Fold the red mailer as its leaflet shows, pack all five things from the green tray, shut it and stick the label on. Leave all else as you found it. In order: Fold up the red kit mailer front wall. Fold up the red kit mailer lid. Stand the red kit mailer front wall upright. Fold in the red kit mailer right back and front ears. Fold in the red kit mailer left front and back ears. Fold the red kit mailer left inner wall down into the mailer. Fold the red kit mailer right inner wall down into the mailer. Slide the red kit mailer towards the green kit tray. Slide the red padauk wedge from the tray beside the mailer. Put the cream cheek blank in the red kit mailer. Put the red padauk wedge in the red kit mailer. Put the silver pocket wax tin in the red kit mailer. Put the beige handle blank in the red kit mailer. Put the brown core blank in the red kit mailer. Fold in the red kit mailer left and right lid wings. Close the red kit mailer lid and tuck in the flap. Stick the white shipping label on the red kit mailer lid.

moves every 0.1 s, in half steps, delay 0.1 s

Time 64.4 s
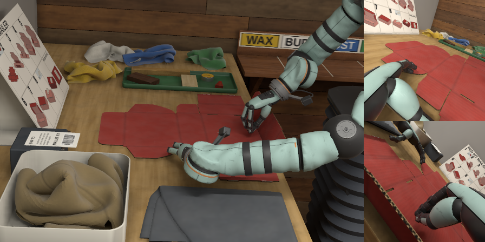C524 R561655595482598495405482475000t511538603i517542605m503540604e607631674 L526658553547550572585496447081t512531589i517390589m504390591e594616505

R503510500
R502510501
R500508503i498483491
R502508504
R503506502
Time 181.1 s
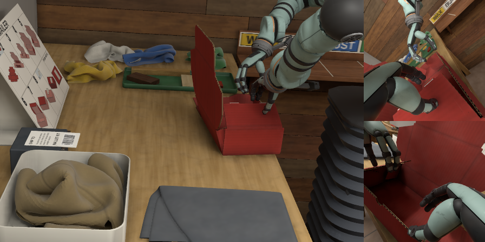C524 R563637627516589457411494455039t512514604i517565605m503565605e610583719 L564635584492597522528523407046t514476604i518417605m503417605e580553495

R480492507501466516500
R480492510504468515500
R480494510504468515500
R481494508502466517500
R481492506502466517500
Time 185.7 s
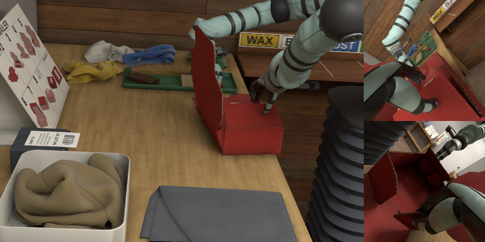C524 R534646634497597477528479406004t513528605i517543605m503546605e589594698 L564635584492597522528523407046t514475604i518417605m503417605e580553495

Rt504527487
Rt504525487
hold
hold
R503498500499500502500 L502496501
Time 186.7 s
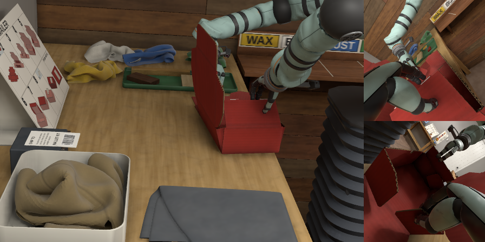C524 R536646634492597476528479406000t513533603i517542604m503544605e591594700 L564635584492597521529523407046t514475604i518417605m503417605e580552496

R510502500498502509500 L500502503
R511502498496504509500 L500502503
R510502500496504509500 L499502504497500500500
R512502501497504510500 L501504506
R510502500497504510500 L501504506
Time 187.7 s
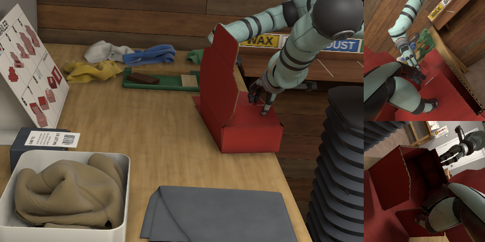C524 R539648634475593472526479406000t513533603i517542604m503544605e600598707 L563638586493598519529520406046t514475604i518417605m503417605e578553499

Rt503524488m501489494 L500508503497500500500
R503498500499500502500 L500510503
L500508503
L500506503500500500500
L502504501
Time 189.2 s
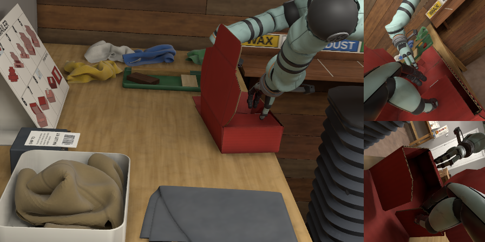C524 R540649634473592472526478406000t513533603i517542604m503544605e602599708 L563641587493598517529518406038t514475604i518425606m503425605e576555502

Li501510501m499508502
Li500509501m500509502
Li500510500m500510500
Li499511499m501511499
Li499512498m501511498
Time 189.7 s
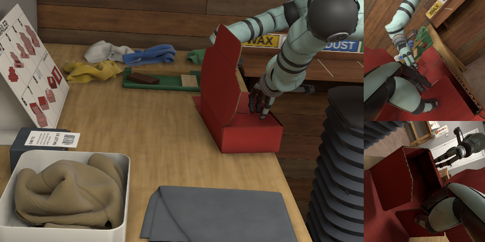C524 R540649634473592472526478406000t513533603i517542604m503544605e602599708 L563641587493598517529518406024t514475604i519440607m503437608e576555502

Lm501511498
Lm500509498
hold
L503500500498500499500
L502500501491500498500m500501500
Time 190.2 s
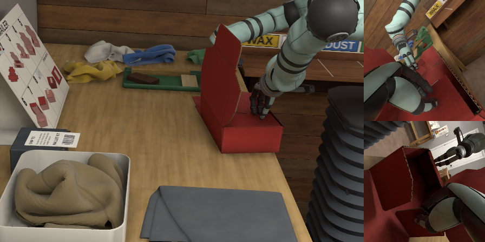C524 R540649634473592472526478406000t513533603i517542604m503544605e602599708 L563641587494598517529518406010t514475604i518452605m503453605e576555502

L502498504484500495500
Rt503523489i499483491m501489493 L502496504478500493500
L500496503473500492500
L500496503473500492500
L500496503476498492500
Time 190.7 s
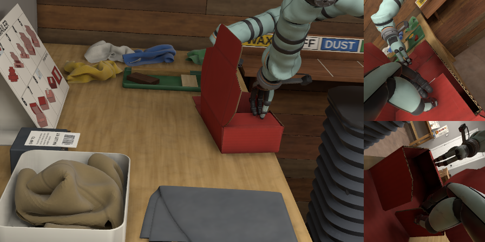C524 R540649634473592472526478406000t513533603i518542604m504544604e602599708 L563641587499600499529499404009t514474604i518452605m503453605e573542516

L502496501482498494500
L501496498490500497500
Li500499501
L502500497
hold
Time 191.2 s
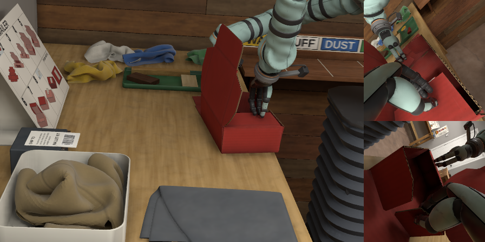C524 R540649634473592471526478406000t513533603i518542604m504544604e602599708 L563640587503599488530487405009t514474604i518452606m503453605e574532531

hold
Lt499508500
Lt497521500i500500499
Lt497521501i500498499
Lt497521500i500497499
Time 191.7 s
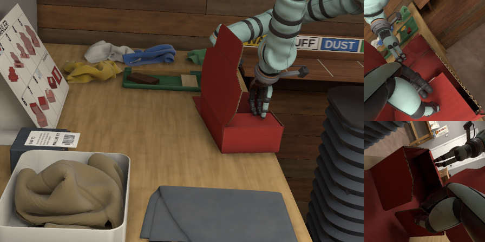C524 R540649634473592471526478406000t513533603i518542604m504544604e602599708 L563640587503599488530487405021t512487605i518452605m503453605e574532532

Lt497519498i500498500
Lt498518496
Lt498516495i500502501
Lt498515494i499505500
Lt498512494i499507499
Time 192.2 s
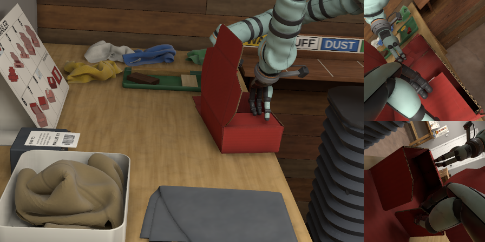C524 R540649634473592472526478406000t513533603i518542604m504544604e602599708 L563640587503599488530487405048t509513602i518452605m503453605e574532532

Li500504500
Li501499501
Lt500503498i501496501m500499501
Li501493501
L502500501i500493501m501498502
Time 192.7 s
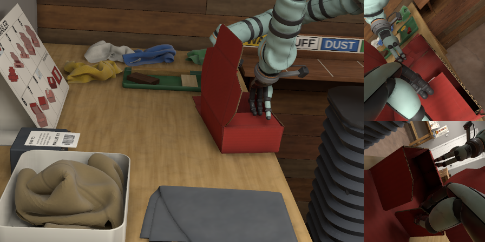C524 R540649634473592472526478406000t513533603i518542604m504544604e602599708 L563640587503599488530487405057t507524596i518456605m503453605e574532532

L500504503i500493500
L500508503500502500500i500493500
L502512501m500499500
L501514498502502501500i500501500m499499499
L501514498502504501500i500504500m498498499
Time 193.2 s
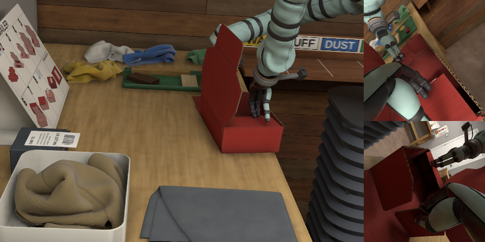C524 R540649634473592472526478406000t513533603i518542604m504544604e602599708 L563643588503599488529487405062t507525596i518447605m504454605e573534532

L502514497i500507500m498497500
L504512495502502501500i500507499
L503512492504502501500i500507499m500499501
L503512492508504503500i499507499m501500502
L503514492510504503500i500501500m502501502
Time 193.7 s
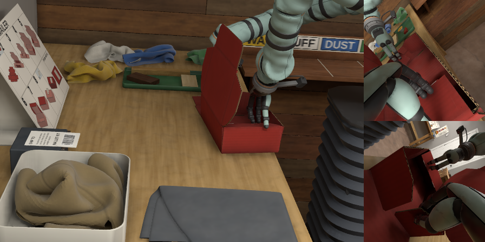C524 R540649634473592471526478406000t513533603i518541604m504544604e602599708 L563647587502599490526490404059t507525596i518456605m502452605e572539529

L504512491513502502500i500497501m503502502
L504510491510500503500t499500500i500495501m502502501
L503506492506500502500t496499500m501502499
Lt493498500m499502498
Lt492496500m497500498
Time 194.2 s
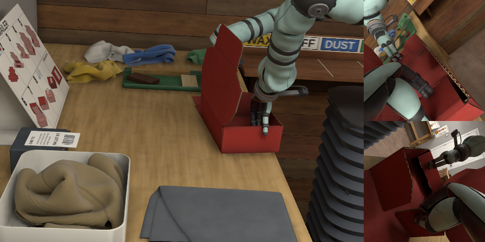C524 R540649634473592472526478406000t513533603i518542604m504544604e602599708 L563649586499600498525498403059t505525596i517453606m505453607e571548519

Lm497499498
L500502497t497496501m497499498
L500502497503500500500t512488508i500504500m501500500
L500502497504502501500t513484509i500504499m502501500
R501498498 L501504496506502502500t509483509i500505498m502503500
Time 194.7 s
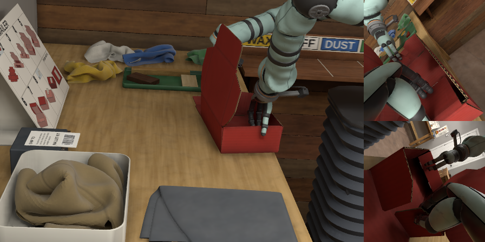C524 R540649634473592472526478406000t513533603i518542604m504544604e602599708 L563649586499600498525498403057t502521597i517453606m502452604e571548518

L504510495509502502500t503484506
L505514494509502502500t501487505i500502499m500503499
L504516495509502502500t505488505i500502499m500501499
L502514497
L504514495504500501500
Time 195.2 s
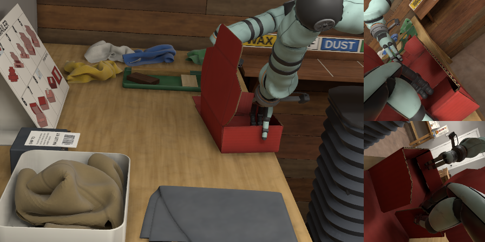C524 R540649634473592472526479406000t513533603i518542604m504543604e602599708 L564651584498600504523504403048t508515601i518456604m504453604e572553512

L504514495504502501500
L504514495504502501500t501491503
L503510492504502501500
L503510492504500501500t498496501
L503510492504500501500
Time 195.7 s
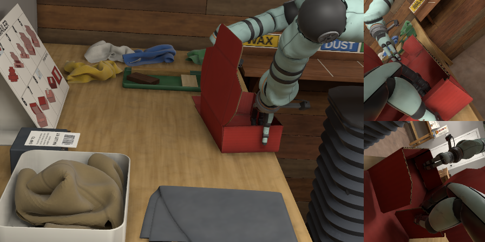C524 R540649634473592472526478406000t513533603i518542604m504543604e602599708 L564653583497600507521507403040t511507604i518457604m504454604e573557508

L503508490t499497501i500503500m500502500
L504508488503500502500
L504506488503500502500t500497501m500502500
L504504488504500501500t503494502i499504499m500502500
Rt504523489i498483490 L501504488t503493501i499505498m500503499
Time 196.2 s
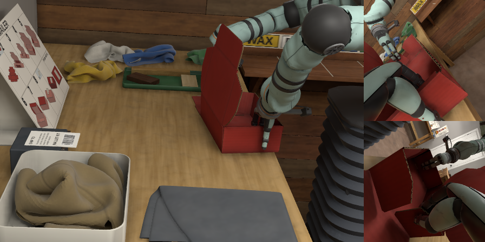C524 R540649634473592472526478406000t513533603i518542604m504544604e602599708 L565655580497599510521510403035t510504605i518458605m504456604e575561503

L504504488t503493502i499506498
L504504488503500500500t501494501i500507497m500503499
L504504488504500501500t499495501i500508497
L504506485t499494500i499510496m500503499
L505506486502500501500m500504499
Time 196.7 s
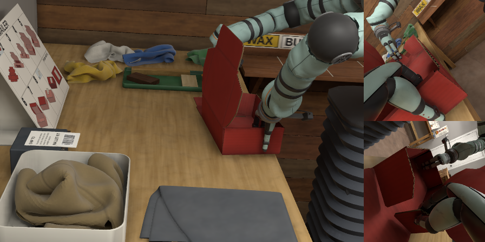C524 R540649634473592471526478406000t512532603i518541604m504545605e602599708 L565656578496599513521514403026t512496607i519459605m504457604e577564498

Rt506524489i498485492m500487493 L504506488t499495500i498511495m500504498
Lt499494501
L503504492500500500500t500492501i499510495
Rt506525488i498486492m498486492 L502504494t500491501
Lt500490500i499512494m500504498
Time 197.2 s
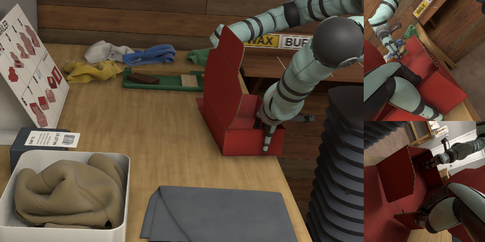C524 R540649634473592471526478406000t512532604i518540603m506545605e602599708 L565656576495599515521515403023t511494607i517460605m503458604e579565495

Lt500490500i499513493
Lt500489500i499514493m501505498
hold
Rt508525488 Lt500486500i499514493
hold
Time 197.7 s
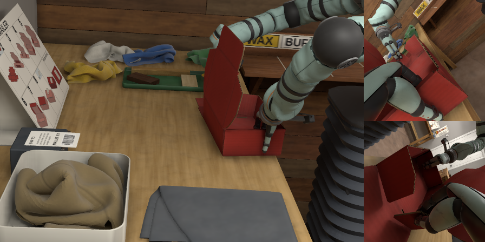C524 R540649634473592471526478406000t512532604i518540603m505545605e602599708 L565656576496599514521515403021t510494607i517461604m504459603e579565495

Lt500484500i498515492m500505497
Lt500483500i498516491
Lt500482500m500506497
Lt500480499i498516491
hold
hold
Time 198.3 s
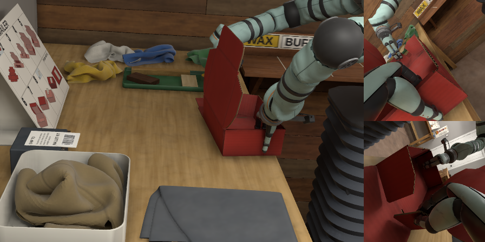C524 R540649634473592471526478406000t512532604i518540603m505545605e602599708 L565656576495599514521515403020t510493607i517461604m505460603e579565495

Lt501480499i498517490
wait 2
Rt509526487i498487492m499486491
L502504497500500500500
L502502497504500501500
L502500497509500502500i498516491
L502498497510500503500
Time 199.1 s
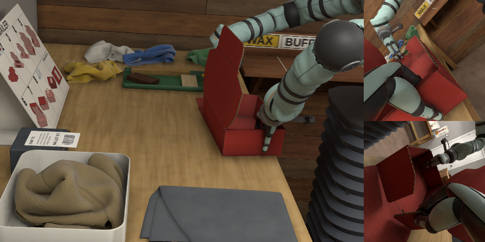C524 R540649634473592471526478406000t512532604i518540603m504545605e602599708 L565656576495599516521517404020t510493607i518461604m505460603e580566494

L502496497510500503500
L502494497512500501500
L501494498510500503500
L501494498508500503500
hold
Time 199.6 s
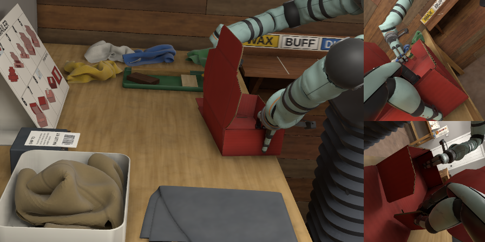C524 R540649634473592472526479406000t512532604i518540603m504545605e602599708 L565655576493596525521526406020t510493607i517461604m505460604e584573488

L504496498504500501500
hold
Rt510526487i498488493m500486492
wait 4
Lt500504498i501493502m499504496
Lt501503498
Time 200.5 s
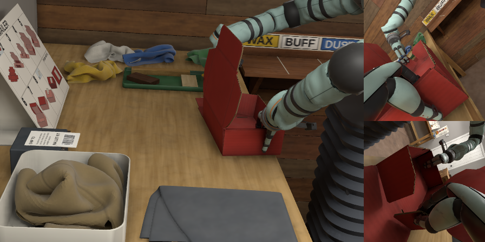C524 R540649634473592472526479406000t513532604i518540603m504545605e602599708 L565655576492596527521528406020t510493607i517461604m505460604e586574487

hold
hold
Lt500501499m500504496
hold
hold
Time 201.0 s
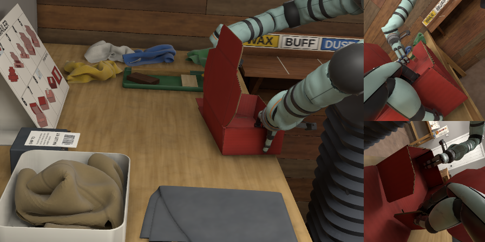C524 R540649634473592471526478406000t513532604i518540603m504545605e602599708 L565655576492596528521529406026t511496605i518454606m504460602e586574486

hold
Lm500504497
Lm500504496
hold
hold
Lm501504496
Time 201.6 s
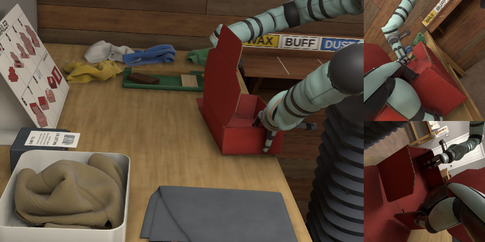C524 R540649634473592471526478406000t513532604i518540603m504545605e602599708 L565655576492596528521529406027t510497604i518454606m502460599e586574486

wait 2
Lt501497500
Lt501496500
Rt510526487m500485491 Lt501495499
Lt501495499
hold
Lt501495499m502505496
hold
Rt506514495i499494497m500492496 Lt501495498m502506496
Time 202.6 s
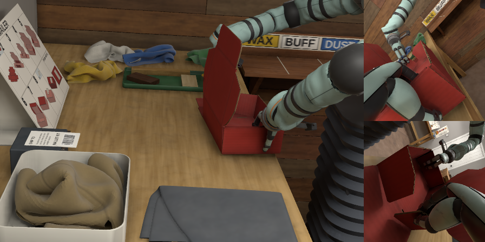C524 R540649634473592471526478406000t513532604i518540603m504545605e602599708 L565655576492596528520529406025t511494603i518454606m502459599e586574486

Rt499500500i500499500m500499500
Rt500499500i500501500m500501500
Rt501499500i500501500m500502500
Rt501499500i500502500m500502500
Rt501498500i500503500m500503500
